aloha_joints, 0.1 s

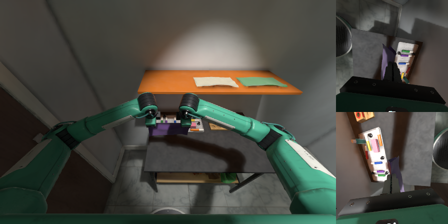R joints 63 29 -67 114 -128 102 162, 566 -86 284, 34 0 -94, -94 0 -34, 2. L joints 63 29 -67 113 -128 102 162, 567 83 285, 33 0 -94, 94 0 33, 2. Torso joints 755. Base. Head 0 43. Camera 139 0 771, 73 0 -68, 0 -100 0
[1.106, 0.501, -1.169, 1.976, -2.230, 1.775, 2.833, 0.02, 1.102, 0.505, -1.171, 1.983, -2.240, 1.778, 2.831, 0.02, 0.755, 0.000, 0.000, 0.000, 0.002, 0.749]

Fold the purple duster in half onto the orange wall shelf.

[1.160, 0.504, -1.144, 2.039, -2.258, 1.816, 2.857, 0.00, 1.154, 0.504, -1.149, 2.047, -2.273, 1.818, 2.858, 0.03, 0.755, 0.000, 0.000, 0.000, 0.005, 0.749]
